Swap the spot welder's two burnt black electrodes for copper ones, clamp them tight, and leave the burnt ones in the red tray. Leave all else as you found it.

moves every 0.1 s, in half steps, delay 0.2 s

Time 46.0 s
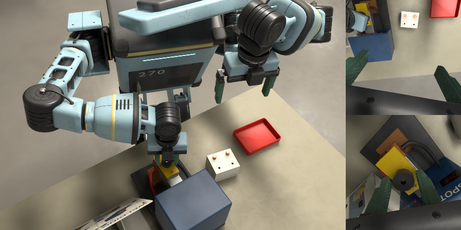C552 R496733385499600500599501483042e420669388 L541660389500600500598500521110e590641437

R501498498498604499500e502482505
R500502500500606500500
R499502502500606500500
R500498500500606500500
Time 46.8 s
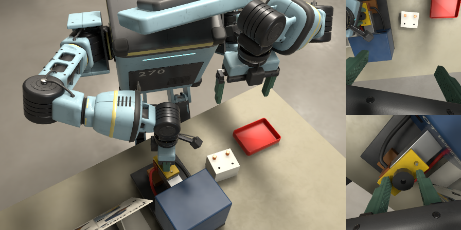C552 R496733385500600500479500402042e421662390 L541660389500600500598500521110e590641437

R498502499500606500500e506480507
R501496498500606500500
R499502502500606500500
R502498501500606500500
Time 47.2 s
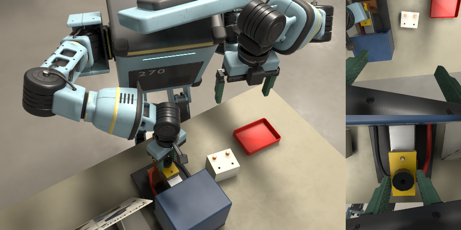C552 R496733385500600501415501448042e422657391 L541660389500600500598500521110e591641437

R500500500500606500500e510474511
R500500500500606500500e511470514
R500498500500606500500e511472514
R500498500500604500500e514472513
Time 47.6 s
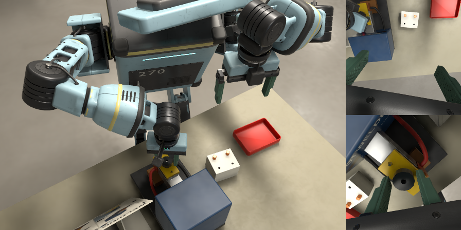C552 R496733385501600500403501526042e424652394 L541660389500600500598500521110e590641436

R500500500500604500500
R500500500500606500500
R500502500502596501500
R500498500500558500500
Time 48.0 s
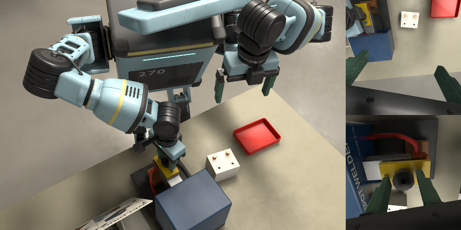C552 R496733385501600500443501582042e426647396 L541660389500600500598500521110e590641437

R500500500
hold
hold
R500500500500500500482
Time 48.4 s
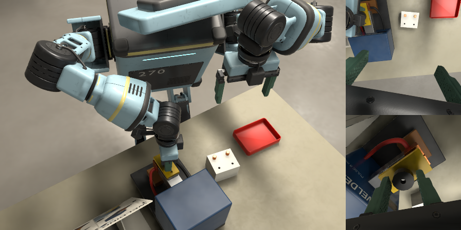C552 R496733385501600499485501599042e428644398 L541660389500600500598500521110e590641437

hold
hold
hold
R500500500500488500500
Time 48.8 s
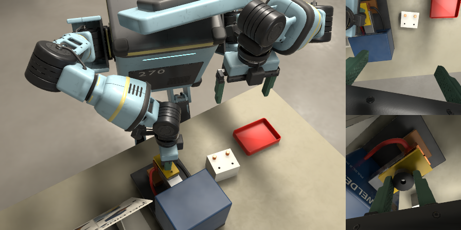C552 R496733385501600500485501599033e428644398 L541660389500600500598500521110e590641437

R500500500500450500500
R500498500500412500500
R500498500500394500500
R500498500500392500500e488524488
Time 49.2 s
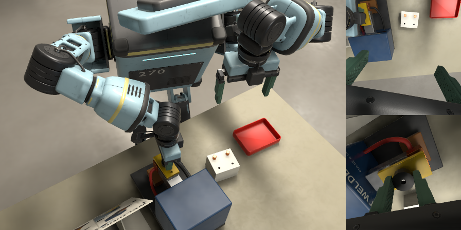C552 R496733385501600500460501592032e427646397 L541660389500600500598500521110e590641437

R500498500500394500500e489522490
R500498500500392500500e490524489
R500498500500392500500e490524489
R500498500500392500500e492522489
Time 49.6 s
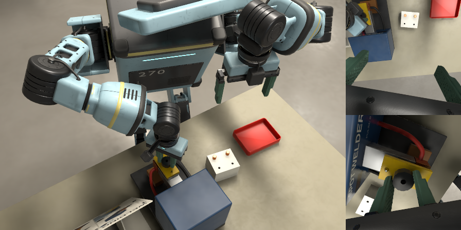C552 R496733385501600500406501534032e424652394 L541660389500600500598500521110e590641437

R500498500500394500500e493522492
R500498500500392500500
R500498500500392500500
R500498500500392500500
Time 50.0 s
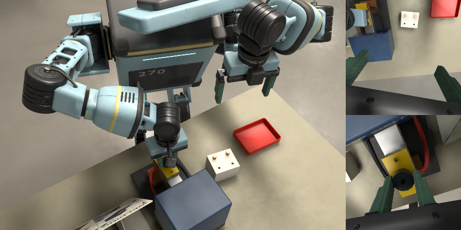C552 R496733385500600501416501446032e422658391 L541660389500600500598500521110e590641436

R500496500500394500500e496516494
R500496500500394500500e495514496
R500496500500392500500e495514496
R500496500500392500500e495516496
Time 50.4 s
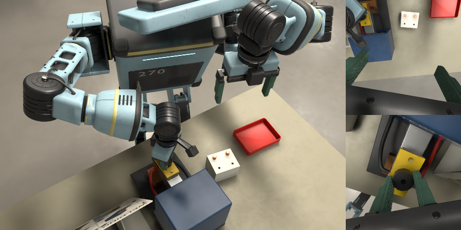C552 R496733385499600501472500404032e421662390 L541660389500600500598500521110e590641437

R500496500500392500500e497514496
R500496500500392500500e495516496
R500496500500392500500e497514496
R500496500500392500500e497512496
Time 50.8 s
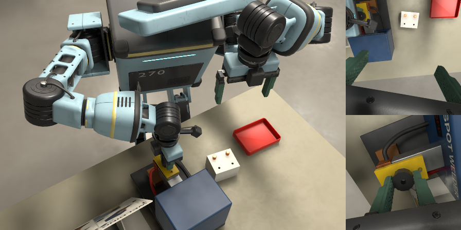C552 R496733385499600500552500414032e420666389 L541660389500600500598500521110e590642436

R500496500500394500500e497514496
R500496500500392500500e496512498
R500496500500394500500e499512497
R500496500500394500500e499514497
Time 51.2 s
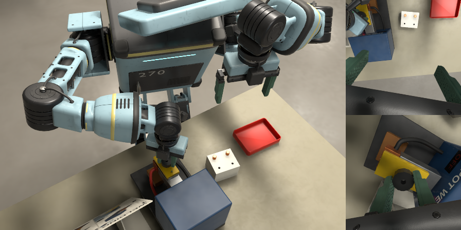C552 R496733385499600499598500480032e420669388 L541660389500600500598500521110e590641436

R500496500500392500500e499514497
R500494500500390500500e498506499
R500494500500392500500
R500494500500404500500
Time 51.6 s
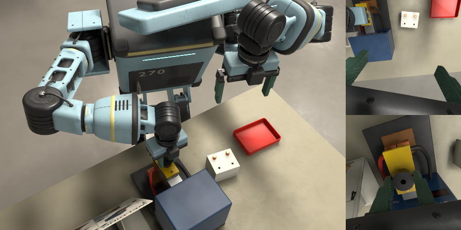C552 R496733385500600499582500558032e419673387 L541660389500600500598500521110e590641437

R500494500500444500500
R500494500500482500500
hold
hold
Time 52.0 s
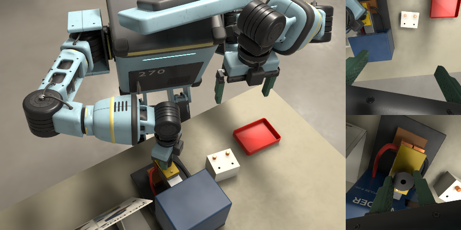C552 R496733385500600499539500592032e419675387 L541660389500600500598500521110e591641437

R500500500
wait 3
R500500500500500500514
R500500500500500500510
hold
hold
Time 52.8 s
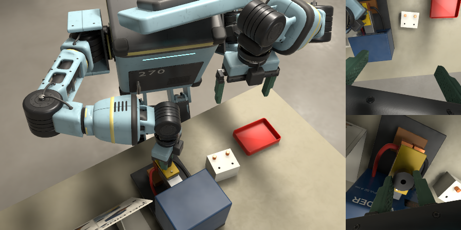C552 R496733385501600499538500592036e419675387 L541660389500600500598500521110e590641437

R499500502500504500500
R499498502500540500500
R500496500500582500500
R500498500500602500500e501486503
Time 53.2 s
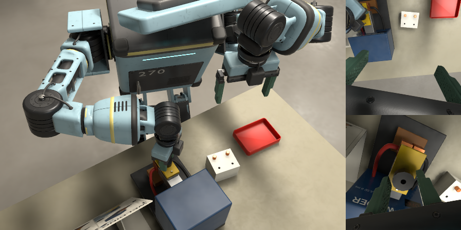C552 R496733385501600499543500590042e419675387 L541660389500600500598500521110e591641437

R500502500500606500500e501484503
R500502500500606500500e501486503
R500502500500608500500e499490502
R501498498500606500500e501486503
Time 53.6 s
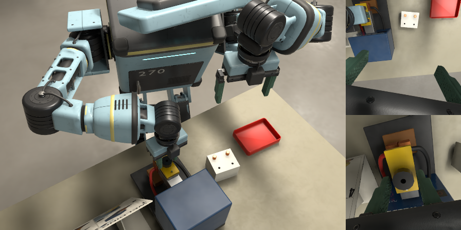C552 R496733385500600499589500545042e419672387 L541660389500600500598500521110e591641437

R497504501502606501500e501488503
R500498500500606500500
R500500500500604500500
R500502500500604500500
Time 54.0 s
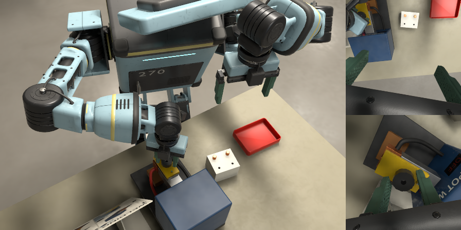C552 R496733385499600500594501465042e420670388 L541660389500600500598500521110e591641437

R500498500500606500500e501482503
R500500500500606500500e504478506
R500498500498606499500e502482505
R500500500500606500500e502484505
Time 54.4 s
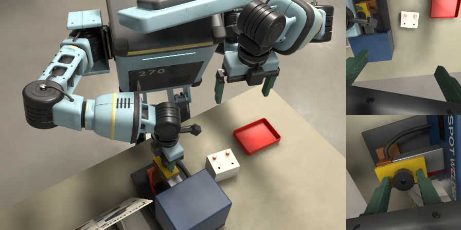C552 R496733386499600501541501409042e420667388 L541660389500600500598500521110e591641437

R500500500500608500500e502482505
R500498500500606500500e504480506
R500498500500606500500e504480506
R500502500500606500500e504482506
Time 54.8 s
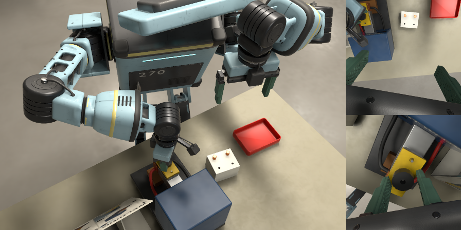C552 R496733385500600501452500412042e421662390 L541660389500600500598500521110e590641437

R501498498500606500500e506478507
R500500500500604500500e507480508
R500500500500604500500e507478508
R499502502500606500500e509478509
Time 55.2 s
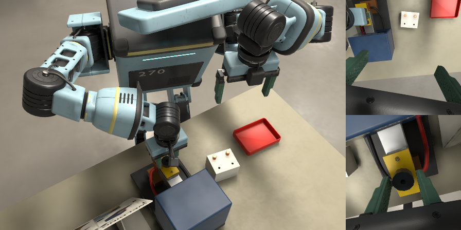C552 R496733385500600501407501464042e421659391 L541660389500600500598500521110e591641437

R500496500500606500500
R499504502502606501500
R501498498500606500500
R500500500499606502500
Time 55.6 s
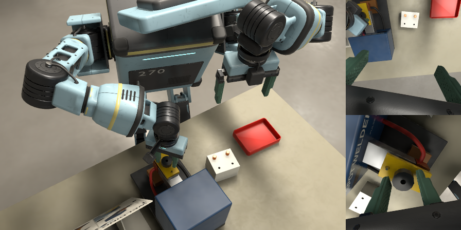C552 R496733385501600501409500542042e423654393 L541660389500600500598500521110e591641436

R500500500500600500500e517470515
R500500500500566500500e510478511
R500500500500524500500
R500500500
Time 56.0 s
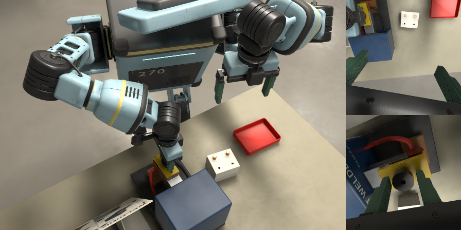C552 R496733385501600500467500594042e426648396 L541660389500600500598500521110e591641437

hold
hold
hold
R500500500500500500482
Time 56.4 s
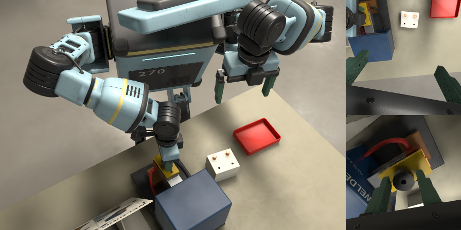C552 R496733385501600500477500597042e426647396 L541660389500600500598500521110e591641437

hold
hold
hold
R500500500500480500500
R500500500500438500500
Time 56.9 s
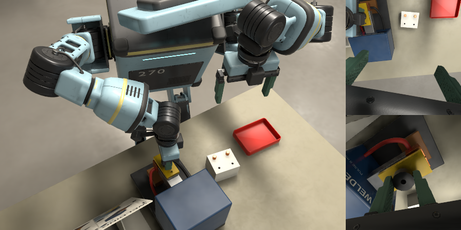C552 R496733385501600500477500597033e426647396 L541660389500600500598500521110e591641437

R500500500500404500500
R500500500500394500500
R500500500500394500500
R500500500500394500500e491522491
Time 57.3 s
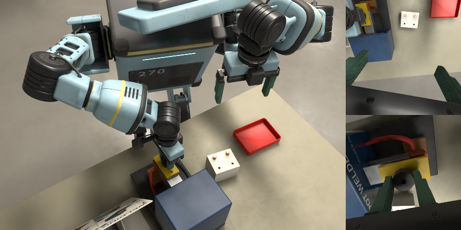C552 R496733385501600500439500579033e424651394 L541660389500600500598500521110e591641437

R500500500500394500500e493518492
R500500500500394500500e493520492
R500500500500394500500e493522492
R499500502500394500500e493522492
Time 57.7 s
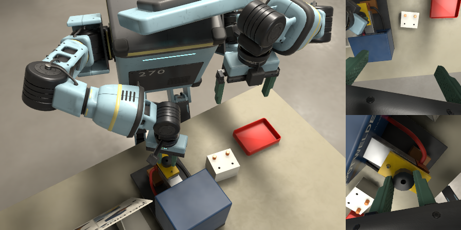C552 R496733385500600500401500511033e422656392 L541660389500600500598500521110e591641436

R499500502500394500500e494520493
R499500502500394500500e494520493
R499500502500394500500e496520494
R499498502500394500500e495516496
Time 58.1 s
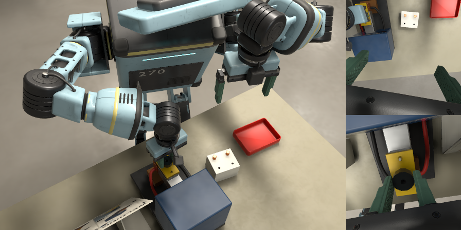C552 R497733385500600501423500436033e421660390 L541660389500600500598500521110e590641437

R499498502500394500500e498518495
R499498502500392500500e495516496
R499498502500392500500e498516495
R500498500500394500500e497516496
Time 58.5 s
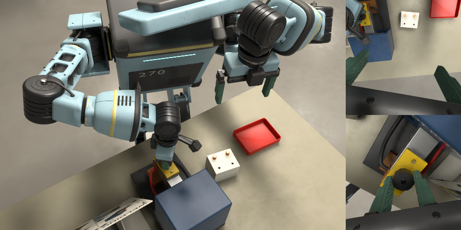C552 R496733385499600500493500400033e420665389 L541660389500600500598500521110e590641436

R500498500500394500500e497512496
R498498499500394500500e497514496
R498498499500392500500e499514497
R498498499500392500500e499514497
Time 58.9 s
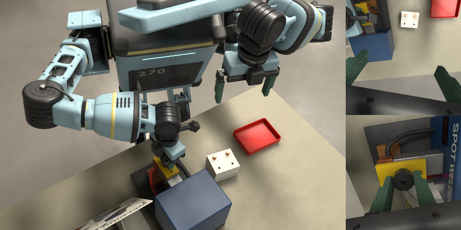C552 R496733385499600500568500427033e420668388 L541660389500600500598500521110e591641437

R500496500500394500500e499512497
R500496500500394500500e501510498
R500496500500394500500e499512497
R500496500500394500500e496510498
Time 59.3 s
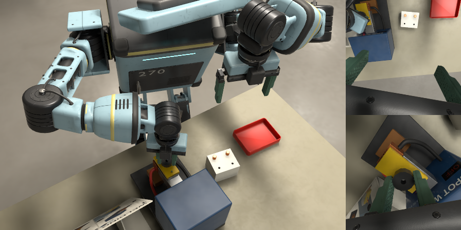C552 R496733385500600499600500499033e419671387 L541660389500600500598500521110e590641437

R500496500500394500500e501510498
R500496500500394500500e498508499
R500496500500414500500
R500496500500454500500
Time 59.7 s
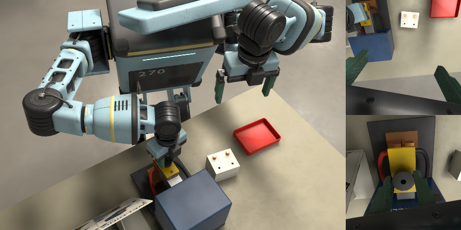C552 R496733385500600499569500572033e419674387 L541660389500600500598500521110e591641437

hold
hold
R500500500
hold
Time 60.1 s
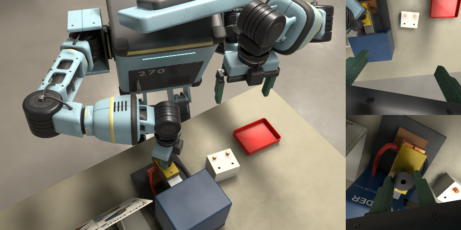C552 R496733385500600499536500593033e419675387 L541660389500600500598500521110e591641437

hold
hold
R500500500500500500514
R500500500500500500509
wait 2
R500500500500502500500
